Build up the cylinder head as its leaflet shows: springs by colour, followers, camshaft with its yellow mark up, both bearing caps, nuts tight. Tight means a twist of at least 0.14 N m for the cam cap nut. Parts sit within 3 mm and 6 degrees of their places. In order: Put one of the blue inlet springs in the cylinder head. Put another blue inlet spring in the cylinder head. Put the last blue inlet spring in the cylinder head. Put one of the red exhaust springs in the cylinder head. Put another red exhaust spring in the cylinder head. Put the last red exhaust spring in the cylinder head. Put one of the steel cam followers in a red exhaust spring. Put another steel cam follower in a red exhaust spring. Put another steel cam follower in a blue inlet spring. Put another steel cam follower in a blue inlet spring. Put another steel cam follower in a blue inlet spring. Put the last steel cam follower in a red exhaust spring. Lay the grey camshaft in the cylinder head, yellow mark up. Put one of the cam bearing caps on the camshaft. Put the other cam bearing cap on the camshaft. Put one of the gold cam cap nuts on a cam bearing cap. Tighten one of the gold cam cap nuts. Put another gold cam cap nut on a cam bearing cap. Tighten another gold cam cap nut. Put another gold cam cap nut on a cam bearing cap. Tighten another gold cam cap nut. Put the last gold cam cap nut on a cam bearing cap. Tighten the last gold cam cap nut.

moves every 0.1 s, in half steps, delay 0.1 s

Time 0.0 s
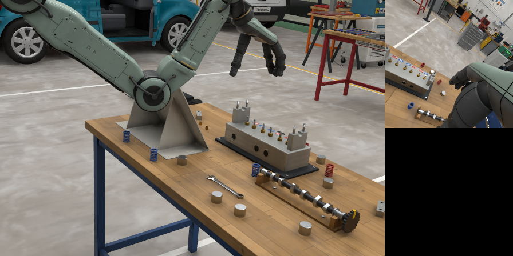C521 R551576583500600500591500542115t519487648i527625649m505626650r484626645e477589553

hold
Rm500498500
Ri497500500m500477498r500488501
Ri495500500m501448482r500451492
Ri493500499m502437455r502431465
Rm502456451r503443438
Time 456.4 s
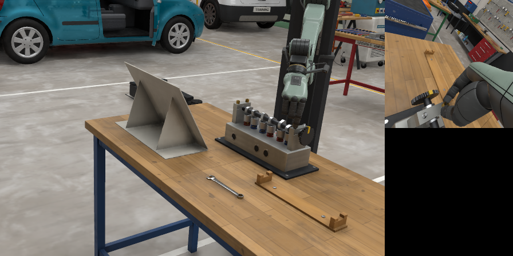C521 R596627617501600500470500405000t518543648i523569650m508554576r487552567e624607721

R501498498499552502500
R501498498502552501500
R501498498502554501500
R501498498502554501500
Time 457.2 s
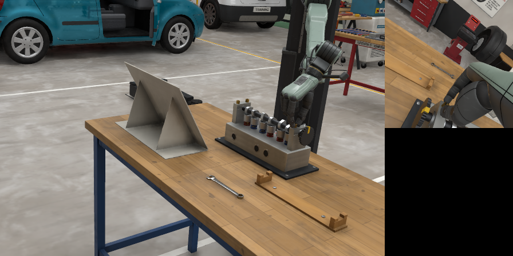C521 R596627617500600498410500457000t519543649i522568650m508554576r487552567e634601714

R501498498502554501500
R500498500502554501500t507524491
R501498498503552499500
R501498498503552499500
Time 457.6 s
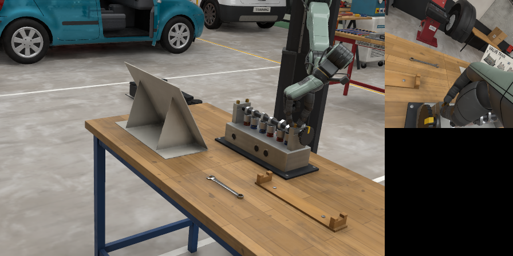C521 R597627617500600498400500497000t519543649i522568650m508554576r487552567e636592706

R499498497503548499500
R499498497502542501500
R498498499502532501500
R498496499503524499500
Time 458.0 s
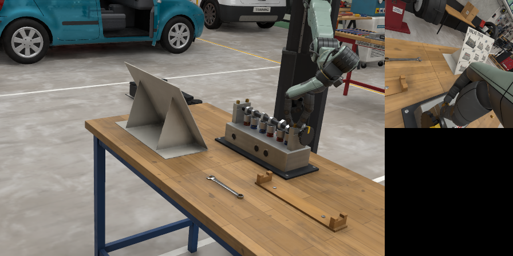C521 R597627617499600499405500533000t519543649i522569650m508554576r487552567e636576697

R498496499501514498500
hold
hold
hold
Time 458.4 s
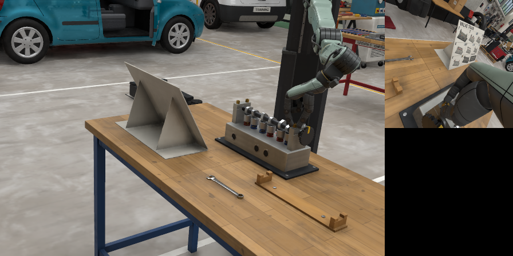C521 R597627617499600499410500543000t519543649i522569650m508554576r487552567e636568693

Rt504514496i502488496
Rt500502499i500498499
Rt500499500i500501500
hold
Rt501500500i500501500
Rt501500500
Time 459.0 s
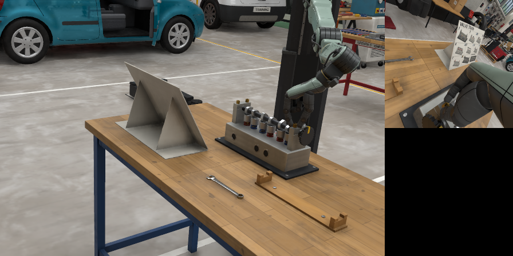C521 R597626617500600499410500543003t519540649i522571650m508554576r487552567e636568693

Rt501497500i499504500
Rt501495499i499505500m500501504r500498505
Rm500500506r500499506
Rt500498500m500499509r500499506
R500500500500496500500m500499505r500499506
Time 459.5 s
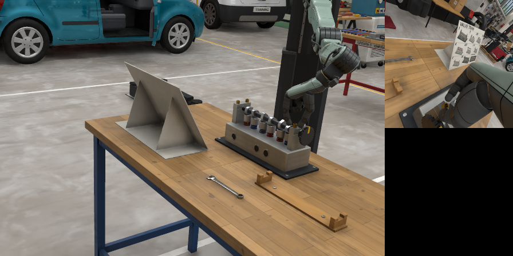C521 R597626617500600499410500543009t520536648i521576650m508554580r487551572e636567693

R500500500500486500500m500501504r500498505
R500502500500476500500m500500503r500498504
R500502500500466500500m500500503
R500500500500458500500r500500502
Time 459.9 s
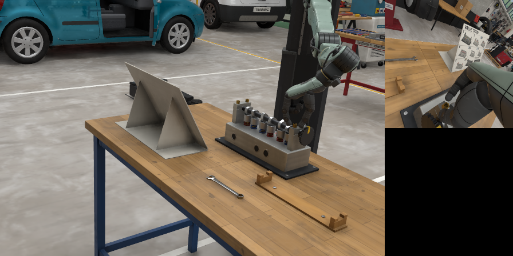C521 R597626617500600499406500534010t520536649i521576650m508553586r487549578e636575696

R499500502500452500500m500500502r500500501
R499500502500446500500
R500500500500442500500
R500500500499438502500
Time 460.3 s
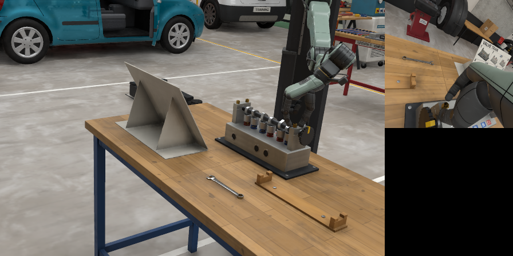C521 R597626617500600500400500498010t520536649i521576650m508553589r487548580e636590704

R500502500499434502500
R500502500500434500500
R498500499499434497500
R498502499499434497500
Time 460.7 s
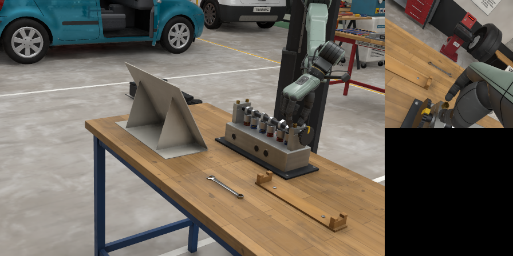C521 R596626617499600500413500451010t520536649i521576650m508553589r487548580e634602714

R497502501498434499500
R500500500498434499500
R500500500501434498500
R499500497501434498500
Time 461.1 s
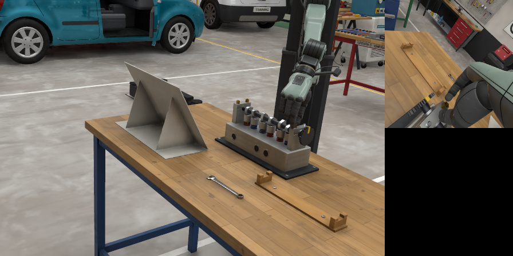C521 R596627617499600500448499415010t520536649i521576650m508553589r487548580e628607720

R499500497499434497500
R501500498499434497500
R500500500501434498500
R500500500501434496500
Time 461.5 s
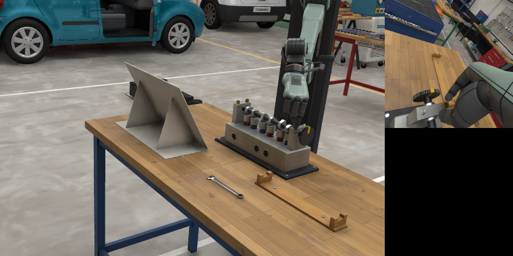C521 R596626616499600500496500400010t520536649i521576650m508553589r487548580e621605720

R500500500501434496500
R498500499501434498500
R500500500501436498500
R502500501501438498500
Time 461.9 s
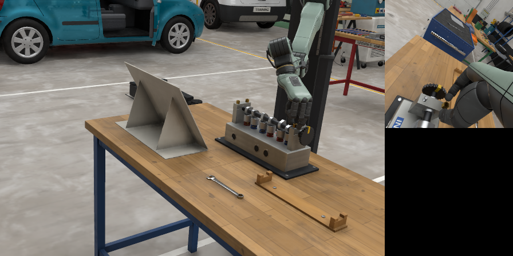C521 R596627616499600500545500411010t520536649i521576650m508553589r487548580e613596716

R502500501501442498500
R503498499501448498500
R500498500501454498500
R500498500500464500500
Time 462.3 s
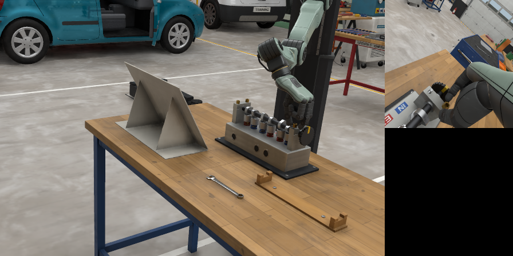C521 R597627616500600500579500439010t520536649i521576650m508553589r487548580e607581708

R500498500500472500500
R502498501500484500500
R500498500500494500500
hold
